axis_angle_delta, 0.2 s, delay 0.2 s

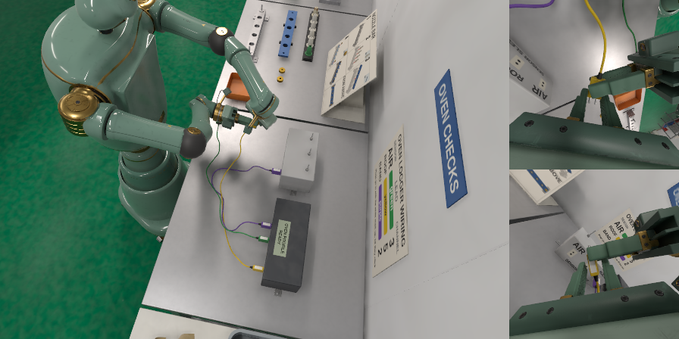R 514 18 147, 99 -5 -14, 11 -40 91, 28. L 528 31 160, -12 39 -91, -80 50 32, 24. Base. Camera 633 -757 1143, -7 50 -86, 98 20 4

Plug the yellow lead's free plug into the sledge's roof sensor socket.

right position: 0.0 -0.1 0.0; rotation: -0.52 0.85 0.06 0.6; gripper: 0.0
left position: 0.0 0.0 0.0; gripper: 0.0
